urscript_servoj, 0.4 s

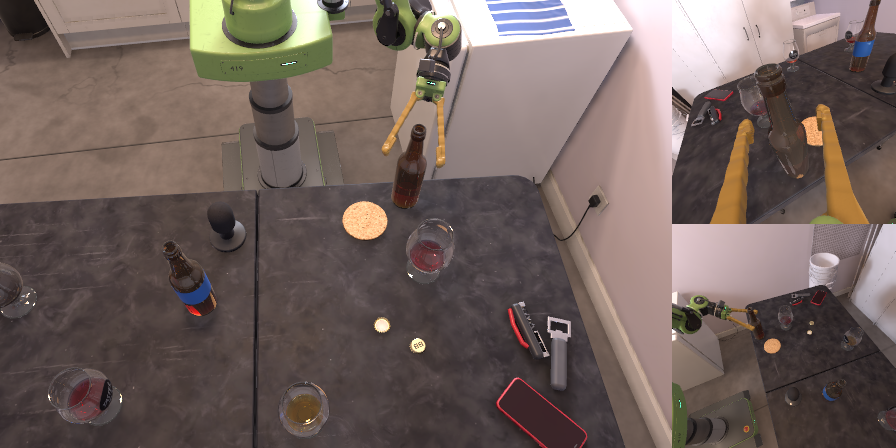R joints -46 28 155 -64 72 82, 624 280 158, 82 -38 -42, -42 -91 0, 96. Torso joints 330. Camera 1235 26 962, -51 8 -86, 15 99 0
servoj([-0.8015, 0.4818, 2.7069, -1.1252, 1.2623, 1.4354])
rq_move(1)
set_torso([0.330])

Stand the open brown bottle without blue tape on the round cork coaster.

servoj([-0.8037, 0.5772, 2.8070, -1.1255, 1.2643, 1.4367])
